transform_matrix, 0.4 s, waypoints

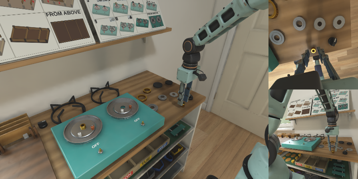R 431 -167 824, 0 0 -100, 0 -100 0, 36. Base. Camera 101 426 1291, 66 -53 -53, -64 -77 -2
matrix: 1.000 0.002 0.002 0.431 0.002 -1.000 0.002 -0.167 0.002 -0.002 -1.000 0.824; gripper: 0.036
base: 0.000 0.000 0.000

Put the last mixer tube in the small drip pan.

matrix: 1.000 0.003 0.002 0.431 0.003 -1.000 0.001 -0.167 0.002 -0.001 -1.000 0.812
